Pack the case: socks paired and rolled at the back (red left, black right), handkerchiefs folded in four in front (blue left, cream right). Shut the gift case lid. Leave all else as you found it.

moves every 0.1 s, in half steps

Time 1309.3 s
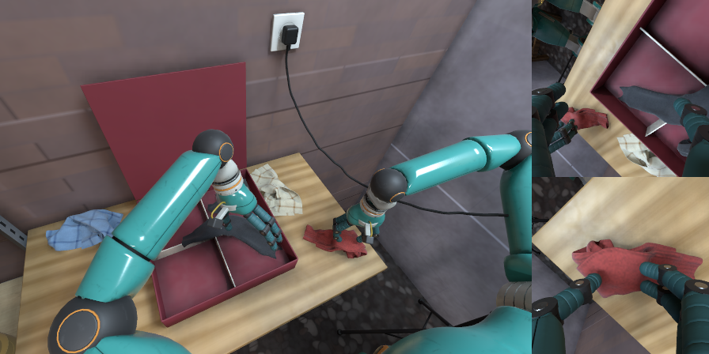C548 R575660341499600500401499513042t500470645i512529646m488530646e647584357 L504634326533593482419538544120t500570645i512432646m488433646e456596269

R496520504498492488500i500501500m500501500
R498520504498492488500t500504499i500498500m500498500
R498520504500492488500t500501500i500499500
R496518504500494488500t500504499i500497500m500497500
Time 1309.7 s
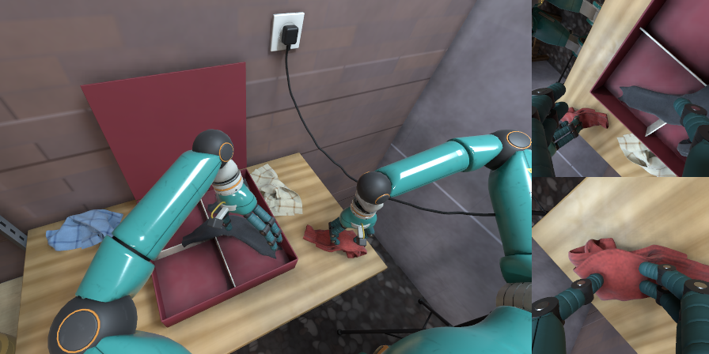C548 R574665342508600500401508507039t500472645i512528646m488529646e641586358 L504634326533593482419538544120t500570645i512432646m488432646e456596269

R496520502500496488500t500507498i500495499m500495499
R496520502500496488500i500495499
R498520502500494488500t500504500i500497500m500497500
R498512502t500500501
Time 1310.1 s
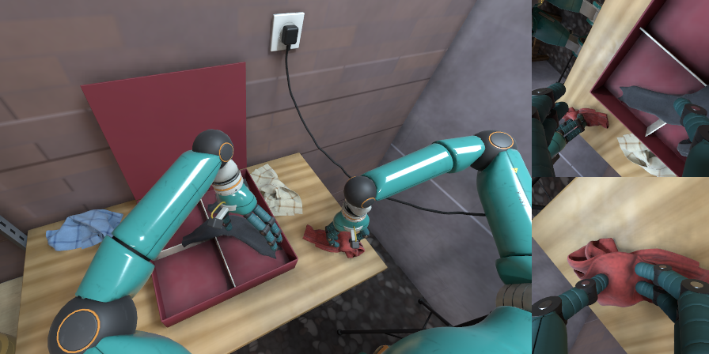C548 R574669343517599500401517503029t500478644i512524646m488524646e634588359 L504634326533593482419538544120t500570645i512432646m488432646e456596269

hold
hold
R504502500500500496500t500501500i500499500m500499500
R508502500498500492500t500505499i500497499m500497499
R510502500498500490500t500508498i500494499m500494499
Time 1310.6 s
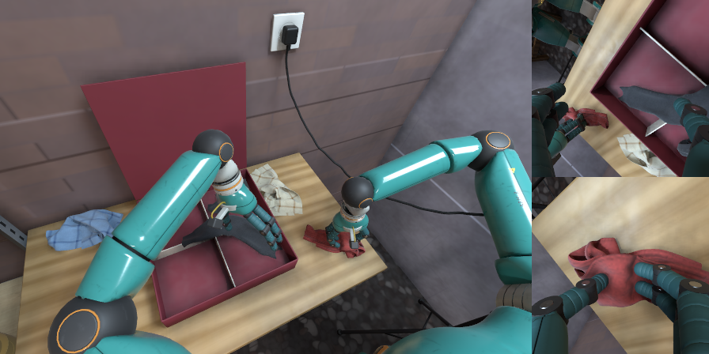C548 R575669343520598499402520503027t500479644i512523646m488523646e632588360 L504634326533593482419538544120t500570645i512432646m488433646e456596269

R510502498500500492500t500508498i500493499m500493499
R508500500500500494500t500506498i500494499m500494499
R506500500t500505499i500495499m500494499
Rt500505499i500495499
